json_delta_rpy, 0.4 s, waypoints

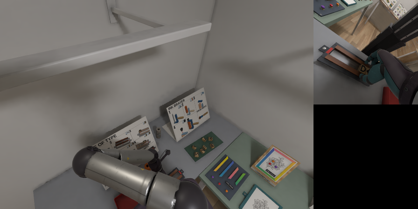R 245 -52 40, 1 -1 -100, -98 -20 -1, 24, tips 15 21 124, 15 75 126, 6 43 74, -10 41 64, -22 40 57. Base. Camera 17 119 971, 65 -32 -69, -44 -90 0

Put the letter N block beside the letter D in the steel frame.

{"arm": {"position": {"x": 0.0, "y": 0.3, "z": 9.4}, "rotation": {"roll": 0.1, "pitch": 0.0, "yaw": 0.0}, "grip": 0.24, "thumb": {"thumb_x": 0.1, "thumb_y": -0.1, "thumb_z": 0.0}, "index": {"index_x": 0.0, "index_y": -2.6, "index_z": -0.6}, "middle": {"middle_x": -0.1, "middle_y": 0.1, "middle_z": 0.3}, "ring": {"ring_x": 0.0, "ring_y": -1.0, "ring_z": 1.2}, "little": {"little_x": 0.9, "little_y": -0.1, "little_z": 2.5}}, "base": {"forward": -0.2, "left": -0.1, "turn_left": 0.0}}
